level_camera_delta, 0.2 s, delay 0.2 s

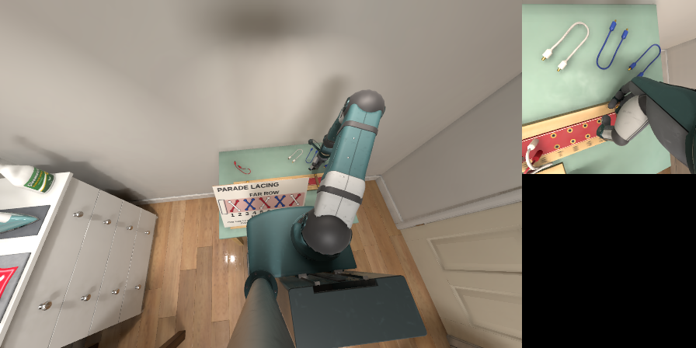R 289 896 476, -49 71 -50, 56 70 45, 8, tips 17 30 106, 18 64 108, 6 43 74. Base. Head -6 63. Camera 965, 0 89 45, 100 0 0

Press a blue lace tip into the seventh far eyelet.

R567505533541446477501t500500500i500500500m500500500 B500500500
